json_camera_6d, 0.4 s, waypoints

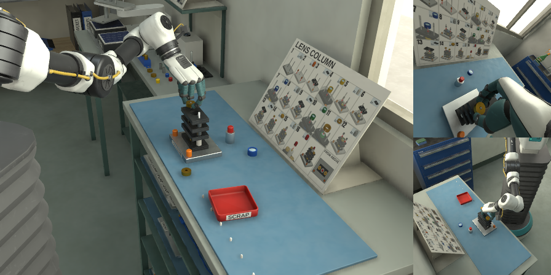R -45 -102 1318, -1 86 51, 80 31 -51, 20, tips 15 28 124, 24 63 125, 6 64 125, -10 40 64, -21 39 58. Base. Camera 1593, 1 -86 -51
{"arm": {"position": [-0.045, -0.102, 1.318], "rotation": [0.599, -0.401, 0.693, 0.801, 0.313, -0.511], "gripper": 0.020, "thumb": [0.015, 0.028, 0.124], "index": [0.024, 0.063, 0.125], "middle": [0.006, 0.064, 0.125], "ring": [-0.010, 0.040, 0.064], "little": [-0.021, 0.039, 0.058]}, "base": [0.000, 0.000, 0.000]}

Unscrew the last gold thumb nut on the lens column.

{"arm": {"position": [-0.045, -0.103, 1.317], "rotation": [0.003, -0.505, 0.863, 1.000, 0.015, 0.006], "gripper": 0.006, "thumb": [0.016, 0.040, 0.121], "index": [0.023, 0.057, 0.124], "middle": [0.006, 0.059, 0.123], "ring": [-0.010, 0.040, 0.059], "little": [-0.021, 0.040, 0.054]}, "base": [0.000, 0.000, 0.000]}
